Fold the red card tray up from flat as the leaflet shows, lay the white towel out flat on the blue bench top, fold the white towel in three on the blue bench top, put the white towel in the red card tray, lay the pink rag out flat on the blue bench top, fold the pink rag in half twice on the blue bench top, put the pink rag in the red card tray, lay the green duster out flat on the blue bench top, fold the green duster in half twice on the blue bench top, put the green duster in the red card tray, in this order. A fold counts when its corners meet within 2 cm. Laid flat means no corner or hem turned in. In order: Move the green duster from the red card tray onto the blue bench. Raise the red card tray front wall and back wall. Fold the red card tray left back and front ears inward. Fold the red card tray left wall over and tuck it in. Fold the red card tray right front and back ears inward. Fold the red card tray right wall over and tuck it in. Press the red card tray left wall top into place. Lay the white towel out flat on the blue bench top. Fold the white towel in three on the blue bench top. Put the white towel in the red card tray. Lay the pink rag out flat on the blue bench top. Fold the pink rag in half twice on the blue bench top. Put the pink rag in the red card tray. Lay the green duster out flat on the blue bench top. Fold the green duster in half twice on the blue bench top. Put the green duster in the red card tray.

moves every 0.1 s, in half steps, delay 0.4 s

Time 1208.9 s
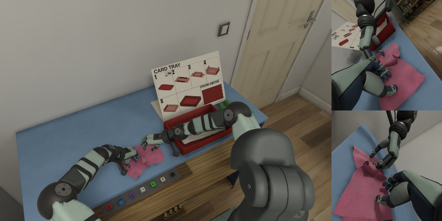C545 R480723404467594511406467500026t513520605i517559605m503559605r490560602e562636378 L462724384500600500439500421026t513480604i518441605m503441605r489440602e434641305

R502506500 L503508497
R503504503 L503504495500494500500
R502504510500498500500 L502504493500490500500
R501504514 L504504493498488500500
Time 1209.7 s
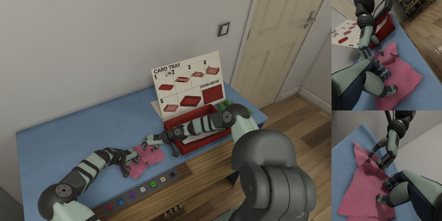C545 R480725406467594511406467499024t513522604i517559605m503559605r490560602e561639378 L463726384500600500444500417026t512480604i518441605m503441605r489440602e434642305

R500502515 L508504492500488500500t502500500
R498502515502498500500t498495501 L506504492500486500500
R497502513 L506502490500486498500
R497502513502498500500t499496501 L506502492500486498500t503501500
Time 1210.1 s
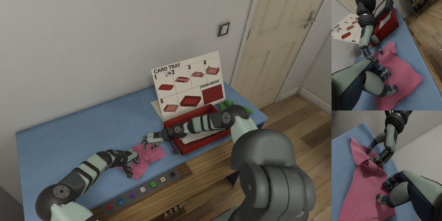C545 R480725409467594511406467496024t513522604i517559605m503559605r490560602e561641379 L464726383499600501452500412026t512480605i518441605m503441605r489440602e433641304

R498502515502496500500 L507502494500486500500
R496502516 L509502494500488500500t502502500
R495504514500498502500 L509502494500488500500
R495504512502498501500 L507502494500486500500t501502501
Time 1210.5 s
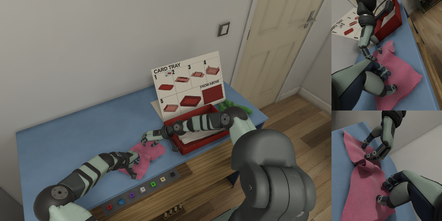C545 R479725412467594512406467495026t512520604i517559605m503559605r490560602e561643379 L465726382500600500461500408025t512479604i518441605m503441605r489440602e433641303

R495504514502498500500 L509504494500486500500
R495504514502496500500 L506504492498488500500
R495504512 L506504492498488500500e500508502
R496504507 L505504495500492500500
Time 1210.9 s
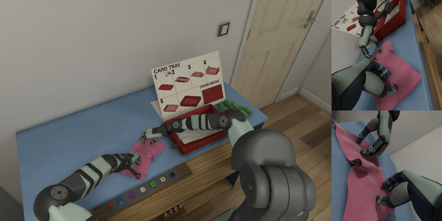C545 R478725415466593512406467492026t512519604i517559605m503559605r490560602e560646379 L467726381500600501471500404026t513480604i518441605m503441605r489440602e433640303

Rt500497500
hold
Lt502502500
Rt500498501
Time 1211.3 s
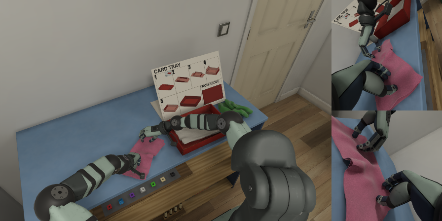C545 R476725418466593512406467490027t512519604i517559605m503559605r490560602e559649379 L468726380500600500478500402026t512480605i518441605m503441605r489440602e433640303

R496504501 L505502495500494500500
R491504504500498500500 L507502494500488500500
R489504505502496500500t501498501 L507502496500488500500
R487504505t501499500 L507504496500488500500
R487504505500498502500 L509504496500486500500
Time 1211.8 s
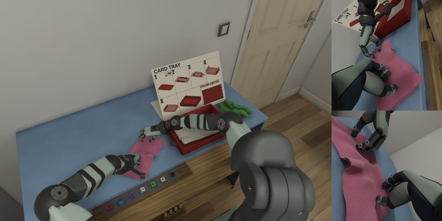C545 R476725418466593513406467490027t512519605i517559605m503559605r490560602e558649379 L468726380500600500480500402027t513480605i518441605m503441605r489440602e433640303

R488504503500498502500 L509504494500486500500
R490504500502496501500 L509504494500488500500
R489502497 L511502493500488500500t502501500
R488504495502498500500 L511502495500486500500
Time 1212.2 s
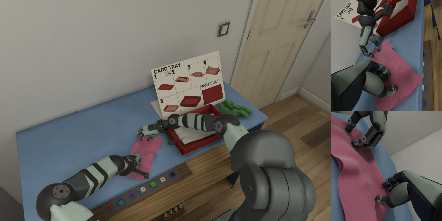C545 R473725420466593513406467488027t513519605i517559605m503559605r490560602e556653379 L469726379500600500490500400027t513481605i518441605m503441605r489440602e434640305

R486504495502498500500 L511502495500486500500
R486504495 L509500496500488500500t501500500
R486504495500496502500 L509500496500488500500
R486504495t500499500 L512500497500486500500
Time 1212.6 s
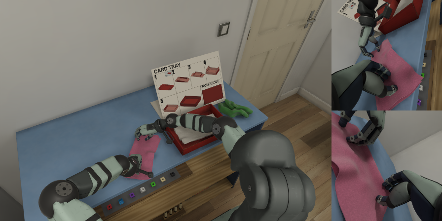C545 R470725420465593514407467486027t513519604i517559605m503559605r490560602e555655378 L471726379500600500500500400027t513481604i518441605m503441605r489440602e436639306

R488504493502498500500 L512502497500486500500
R488504493502498500500 L512502497500488500500
R488504493t501500501 L512502497500488500500
R488504493500496502500 L512502497500486500500
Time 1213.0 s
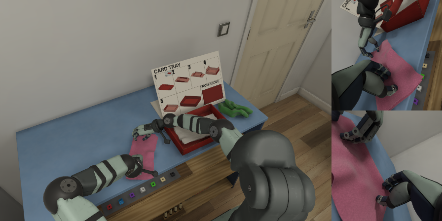C545 R467725420465593513407467484027t512519604i517559605m503559605r490560602e553658377 L473726378500600500510500400027t513481604i518441605m503441605r489440602e438638309

R488504493 L512502497500486500500t500500501i500501500m501499500
R487504491502498500500 L512502497500488500500
R489504488502498500500t501499500 L512504497500488500500
R489504488500496500500 L511504495500486500500
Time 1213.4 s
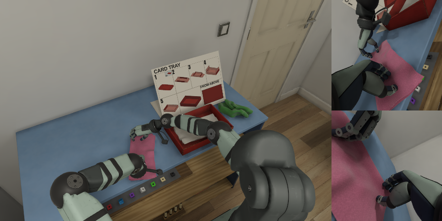C545 R464725419464592514407467481026t512520605i517559605m503559605r490560602e551660376 L475726378500600500519500402027t513480604i518441605m503441605r489440602e442638312

R489506488500496502500 L513504495500486500500m499501500
R489504488 L513504495500488500500t502502500
R490504486502498500500t502498500 L513504495500488500500t502503500
R490504486502496500500 L511504495500486500500e517510516
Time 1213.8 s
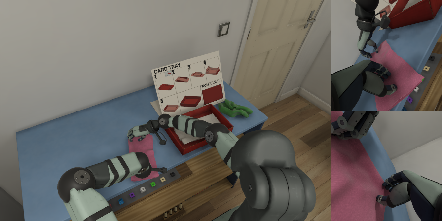C545 R461725418464592514408467479026t512520605i517559605m503559605r490560602e549662375 L477726378500600500529500404025t512479605i518442605m504440605r489440602e445637315

R492504484 L512504497500486500500t502504500
R492504484500498502500 L512504497500488500500t502504501
R494504483 L514504497500488500500t502504501
R494504483500496500500t502499500 L514504497500486500500t502504501
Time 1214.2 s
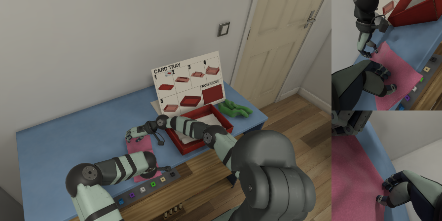C545 R459725417464592515408467477026t512520604i517559605m503559605r490560602e547663374 L480726377500600500538500408024t512478604i518442605m503441605r489440602e449638318

R492504485t503499500 L514504497500488500500
R495504489500498500500 L510504498500492500500
L503504497t502504500
Rt502499501
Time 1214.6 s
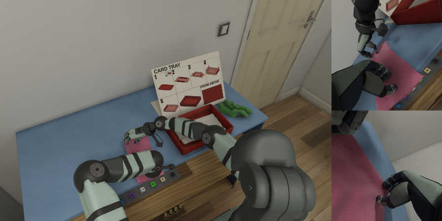C545 R457725414463592515409467475026t512520604i517559605m503559605r490560602e546662374 L482726377500600500547501412025t512479604i518442605m503441605r489440602e454638321

Lt502504501
hold
hold
R501498496 L501496496
R500486494 L499486496
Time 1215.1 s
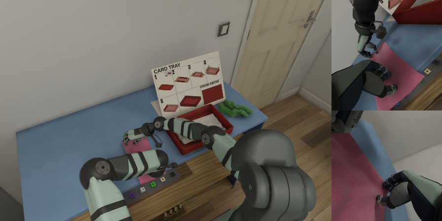C545 R457725414463592515409467474026t513520604i517559605m503559605r490560602e545662374 L483726377500600501550501414026t513480604i518442605m503442605r489440602e456638322

R504476493 L499478496t500501500
R511468493t499500500 L499476494t498498499i500499500m500499500
R520468489498506500500i500501500m500501500 L495476489505508503500t498498499i500498500r500499500
R529470484496514501500 L490480484512518505500i500499500
R541472482494518501500t499500500r500501500 L485480481516524506500t500501500i500498500m500498500r500498500
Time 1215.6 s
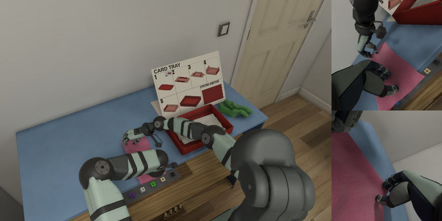C545 R456723413463592514409467474027t514519605i517559605m503559605r490560602e546659374 L483725377500600500550500414029t514483605i518442605m503441605r489440602e455636321

R548474480492518500500 L484484477516524506500t500501500i500499500m500499500r500499500
R552476477492518500500t499499500i500501500m500501500e540442502 L485486475518524506500t500502500i500498500m500497500r500498500e449506461
R551482475494518500500t499500500i501500500m500500501 L487490474518524506500t500501500i500499500m500499500r500499500
R550488471492520502500t500498500i500502500m500502500r500502500 L487496472518522506500t500503500i500498500m500498500r500498500
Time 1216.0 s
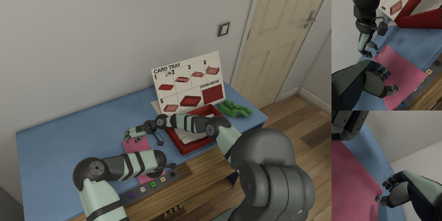C545 R461717411463592515408466481028t513519605i517559605m503560605r490560602e551644375 L481720375497600506542507410028t513481604i518440605m503441605r489440602e450633317

R549492467493522504500t500500499i500499500m500499500r500500499 L489500472520520505500t500501500i500499500r500499500
R547496466493522506500t500498500i500502500m500502500r500502500 L491506473521518503500t500503500i500498500m500498500r500498500
R543498466495522505500 L494510475521518501500i500498500
R539502467495520505500t500498500i500503500r500502500 L494510475519516501500i500498500m500498500r500498500
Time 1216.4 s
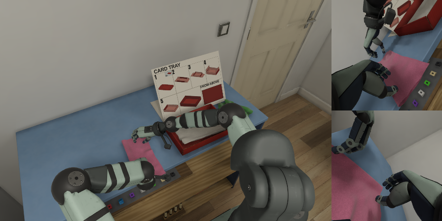C545 R472712406465592515406465496029t513519605i518560605m503560606r490560602e560631375 L477717370495598520524521405032t513483604i518439605m503438605r489438602e439634307

R537502466495518505500t500498500m500502500r500502500 L494508477517514502500e447574427
R538504464495518505500t500500499i500499500m500500499r500499500 L497508480517514502500t500501500i500499500
R540510461495520505500t500499500i500501500m500501500r500501500e522502505 L494506485515510502500e476564454
R538518455495520505500i500500499 L497506488
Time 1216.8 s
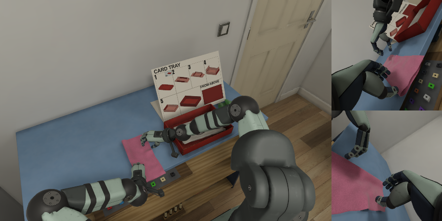C545 R482712400464592517409461514032t512517605i518562605m503562606r490562602e566625374 L475719365497594535511535407036t512485604i518436605m503436605r489436602e426644294

R539522451498520507500t500498500i500502500m500502500r500502500 L503508495
R541528450498522507500t500499500i500501500m500501500r500501500 L506510499
R536530454496522507500t500498500i500502500m500502500r500502500 L506510499
R528526456496520507500i500501500m500501500 L506510499
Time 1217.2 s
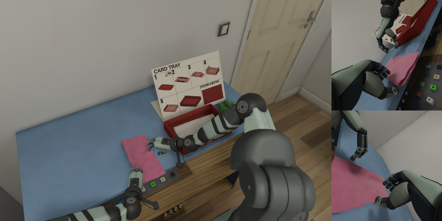C545 R490714391462591519414458529034t512516604i518563605m503563605r489563602e571624375 L474721361498589545504545411038t512486604i518435605m503435605r489435602e420657283

R522524464499514504500r500501500 L503510497
R516522475 L503510497
R509522485500502500500 L503510497
R503522489 L501510498
